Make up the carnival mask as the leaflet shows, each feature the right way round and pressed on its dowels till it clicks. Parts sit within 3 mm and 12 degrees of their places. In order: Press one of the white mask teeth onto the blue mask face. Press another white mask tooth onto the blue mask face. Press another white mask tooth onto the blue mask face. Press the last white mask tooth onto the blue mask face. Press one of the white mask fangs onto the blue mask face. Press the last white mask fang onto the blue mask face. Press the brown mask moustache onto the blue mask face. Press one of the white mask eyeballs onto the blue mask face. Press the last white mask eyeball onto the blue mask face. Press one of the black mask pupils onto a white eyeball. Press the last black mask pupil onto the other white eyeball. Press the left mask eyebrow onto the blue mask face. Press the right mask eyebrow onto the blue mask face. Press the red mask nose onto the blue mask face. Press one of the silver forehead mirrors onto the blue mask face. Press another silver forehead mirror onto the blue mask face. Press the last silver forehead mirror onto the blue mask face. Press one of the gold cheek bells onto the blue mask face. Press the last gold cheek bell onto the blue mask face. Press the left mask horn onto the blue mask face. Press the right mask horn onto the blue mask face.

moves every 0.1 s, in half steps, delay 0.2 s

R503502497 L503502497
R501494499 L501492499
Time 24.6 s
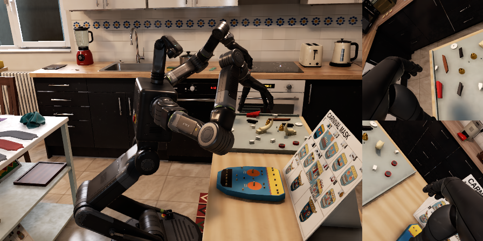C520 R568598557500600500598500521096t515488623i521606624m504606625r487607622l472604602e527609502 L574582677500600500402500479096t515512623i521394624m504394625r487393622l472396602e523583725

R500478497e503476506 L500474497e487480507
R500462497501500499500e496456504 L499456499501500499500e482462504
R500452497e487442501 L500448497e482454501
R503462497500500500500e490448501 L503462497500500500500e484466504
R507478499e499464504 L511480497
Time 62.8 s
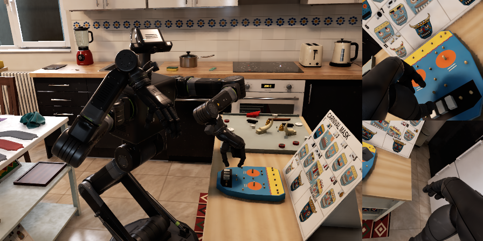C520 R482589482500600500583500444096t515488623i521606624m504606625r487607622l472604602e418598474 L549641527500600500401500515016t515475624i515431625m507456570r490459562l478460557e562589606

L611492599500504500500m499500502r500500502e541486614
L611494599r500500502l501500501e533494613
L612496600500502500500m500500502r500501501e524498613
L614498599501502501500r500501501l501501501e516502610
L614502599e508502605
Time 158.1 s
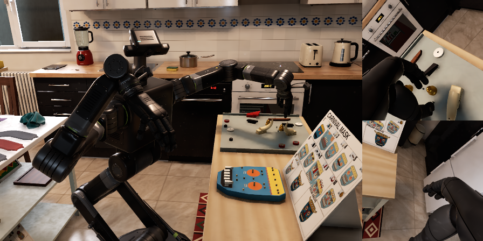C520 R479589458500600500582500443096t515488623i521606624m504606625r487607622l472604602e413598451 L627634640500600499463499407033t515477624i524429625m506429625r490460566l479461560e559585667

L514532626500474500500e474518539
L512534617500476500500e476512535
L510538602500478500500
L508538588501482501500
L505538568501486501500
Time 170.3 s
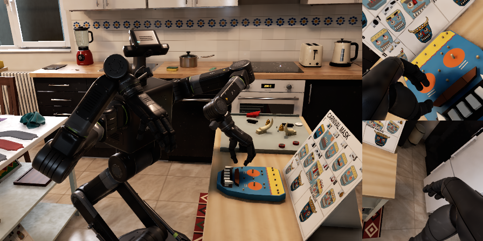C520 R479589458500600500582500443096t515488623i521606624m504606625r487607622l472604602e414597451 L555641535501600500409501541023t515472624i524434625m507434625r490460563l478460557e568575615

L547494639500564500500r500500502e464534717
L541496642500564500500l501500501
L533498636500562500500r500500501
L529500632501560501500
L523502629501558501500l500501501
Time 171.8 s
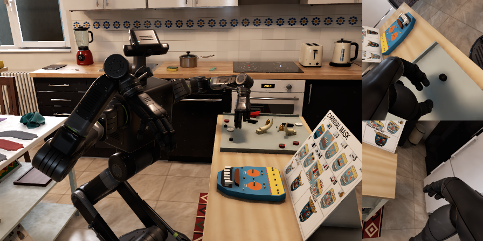C520 R479589458500600500582500443096t515488623i521606624m504606625r487607622l472604602e413598451 L565643630500600498532501595024t515472624i524433625m507434625r490460566l478461560e520611699

L489520569504530501500e470520507
L494518551504522501500
L497516534503516500500
L500510520
L501506510501504501500
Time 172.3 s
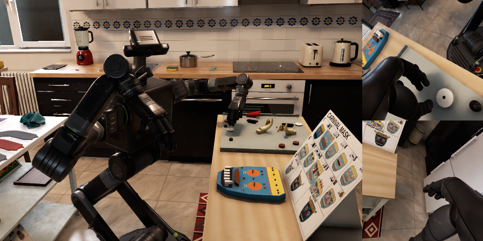C520 R479589458500600500582500443096t515488623i521606624m504606625r487607622l472604602e413598451 L562647645500600499553500585024t515472624i524433625m507434625r490460566l478461560e515613700

L503504503
hold
hold
hold
hold
L497516506t500507500i500494500m500494500
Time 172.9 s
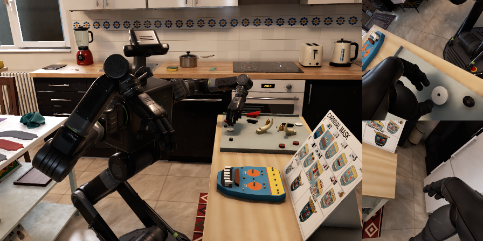C520 R479589458500600500582500443096t515488623i521606624m504606625r487607622l472604602e413598451 L561647646500600500554500584024t515472624i524433625m507434625r490460566l478461560e515613700

L491528508t500510500i500491500m500491500
L489538511
L493536507
L499530504
L501520501
L503512500
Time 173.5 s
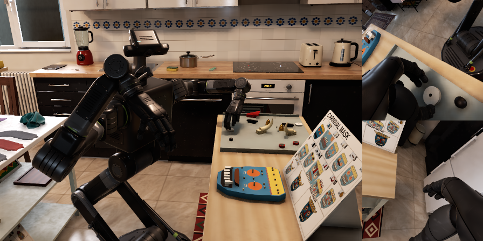C520 R479589458500600500582500443096t515488623i521606624m504606625r487607622l472604602e413598451 L559654648500600500554500584042t515482624i524425625m507425625r490460566l478461560e512614701

hold
hold
hold
L504504501501500499500t500495500i500505500m500505500
hold
Li500505500m500505500
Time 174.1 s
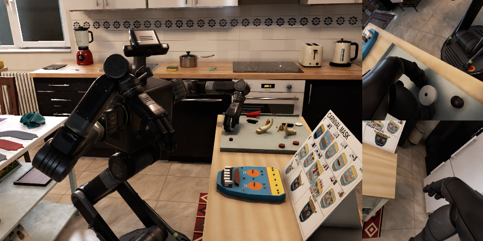C520 R479589458500600500582500443096t515488623i521606624m504606625r487607622l472604602e413598451 L559655648500600500554500584041t515481624i524426625m507426625r490460566l478461560e511614701

Lt500496500i500505500m500505500
Lt500501500i500505500m499500500
Lt500499500i499501500m500501500
L503498500t501493499i499502499m500502499r500500498l501500499
L503490500t501491499m500503499r500500497l501500497
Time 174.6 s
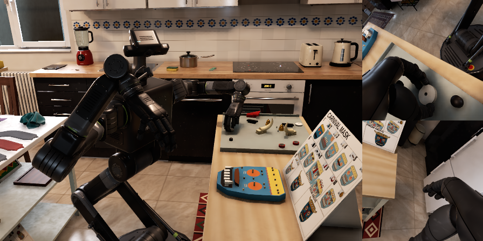C520 R479589458500600500582500443096t515488623i521606624m504606625r487607622l472604602e413598451 L559656648501600501554499584034t515479624i524431626m506430625r490460566l478461560e511614701

L503472500t501494499e492508500
L503460500t500494499i500504499m500503499r500500497l501500497e490508501
L504466501r500500497e490508501
Ll500500498
Lt500493499r500499497l500499498
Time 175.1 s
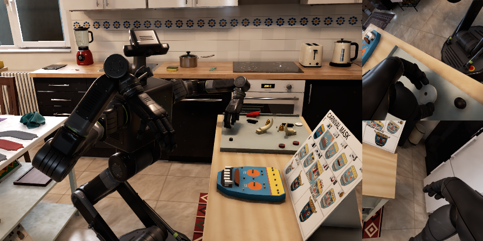C520 R479589458500600500582500443096t515488623i521606624m504606625r487607622l472604602e413598451 L559649648501600501554499584032t515478624i524431625m506431625r490460562l479461556e512615701

hold
Lt501493499m500504499l500499499
Lr500499498l500499499
L504502496l500499499
L504496479t500492498l500499499
L505488456r500499499
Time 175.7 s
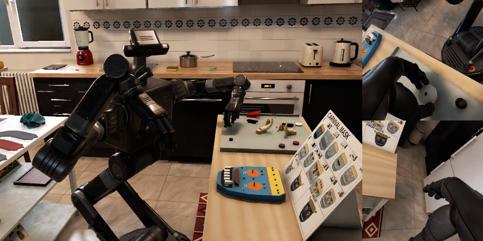C520 R479589458500600500582500443096t515488623i521606624m504606625r487607622l472604602e413598451 L559649648501600501554499584032t515478624i524431625m507431625r490459558l478459553e512615701

L506482427499502501500l500500499
L508480402499504501500
L508480380t501492499r499499499
L510480367500504500500t501491499
L508484360l500499499
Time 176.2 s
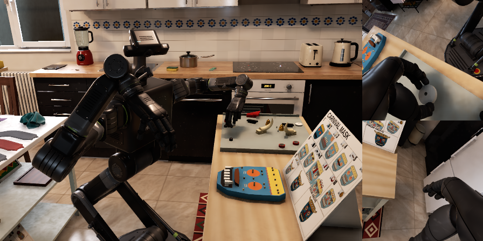C520 R479589458500600500582500443096t515488623i521606624m504606625r487607622l472604602e413598451 L560645633500600501556499583031t515477624i524431625m507431625r490458557l478459552e523608698

L508488360497504500500
L508490360
L510492361497502500500e590438420
Re476502504 L510494359499502499500e590430406
L508496357499504499500
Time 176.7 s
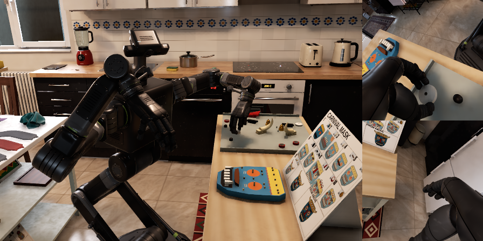C520 R479589458500600500582500443096t515488623i521606624m504606625r487607622l472604602e413598451 L561641597500600501558499582031t515477624i524431625m507431625r489457556l478458551e547594683

L511500360
L511500357497502500500
L511502363497502500500
L510504364497504500500e544468370
L510506370
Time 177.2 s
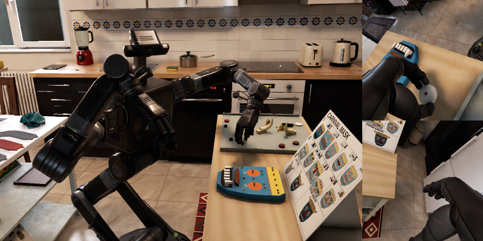C520 R479589458500600500582500443096t515488623i521606624m504606625r487607622l472604602e413598451 L562640564500600501560499580031t515477624i524431625m507431625r489457556l478458551e564583655

L510510378
L509512393499502499500
L509514410e508496408
L508514428497502500500e502494425
L506514443e501500438
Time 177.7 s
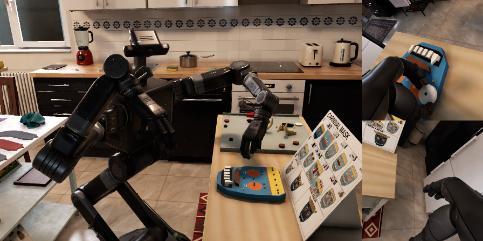C520 R479589458500600500582500443096t515488623i521606624m504606625r487607622l472604602e414598451 L563642538500600501562499578031t515477624i524431625m507431625r489457556l478458551e570581628

L506512460e499500456
L506512475
hold
L504504496
hold
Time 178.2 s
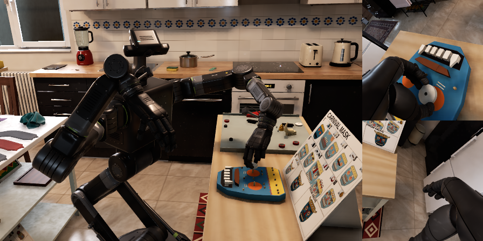C520 R479589458500600500582500443096t515488623i521606624m504606625r487607622l472604602e413598451 L563645527500600500562500578031t515477624i524431625m507431625r489457556l478458551e571583619

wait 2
L503506500
L506512500
L506514500
L506514500
L503512500
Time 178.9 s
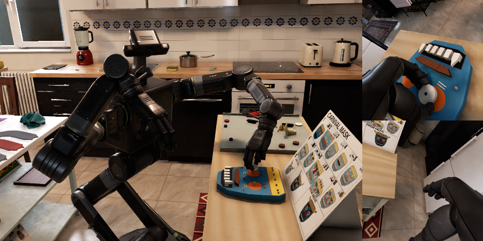C520 R479589458500600500582500443096t515488623i521606624m504606625r487607622l472604602e413598451 L564646527500600500562500578031t515477624i524431625m507431625r489457556l478458551e571584619

L503514500
hold
hold
hold
L503510500
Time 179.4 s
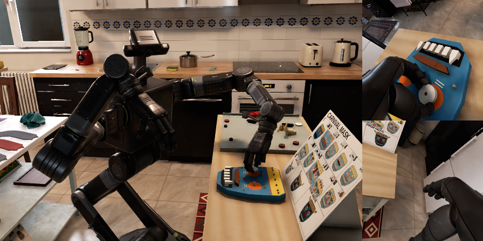C520 R479589458500600500582500443096t515488623i521606624m504606625r487607622l472604602e413598451 L564648527500600500562500578031t515477624i524431625m507431625r489457556l478458551e571585618

L503516500
L503518500
L504514499
hold
hold
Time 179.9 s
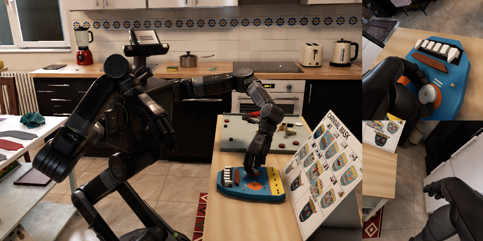C520 R479589458500600500582500443096t515488623i521606624m504606625r487607622l472604602e413598451 L564651527500600500562500578031t515477624i524431625m507431625r489457556l478458551e571586618

hold
Lt500495499i500502500m500502500
Lt500499500i500500501m500501500
Lt500501500i500499500m500499500
Lt500502500i500498500m500498500
Lt500502500m500497500
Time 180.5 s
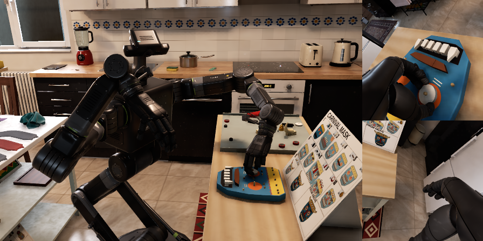C520 R479589458500600500582500443096t515488623i521606624m504606625r487607622l472604602e413598451 L564651527500600500562500578033t515478625i524430626m507430626r489457556l478458551e571586618

Lt500503500i500497500m500497500
Lt500503500i500496500m500496500r500500501l500500501
Lr500502504l501502503
Lr500500504l501503504
Li499499500r500502505l500501503
